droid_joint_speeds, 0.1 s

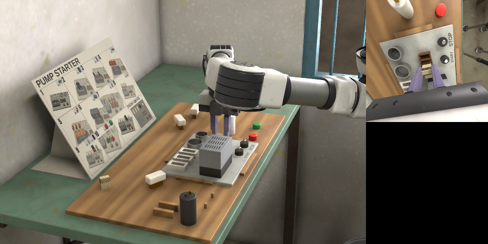R joints -55 104 94 119 80 80 19, 666 -29 71, 0 0 -100, -99 -16 0, 23. Torso joints 588. Camera -35 1311 791, 48 -78 -41, -86 -51 -3

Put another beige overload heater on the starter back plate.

[0.02, -0.05, 0.10, 0.00, 0.09, -0.06, -0.02, 0.87, 0.000]
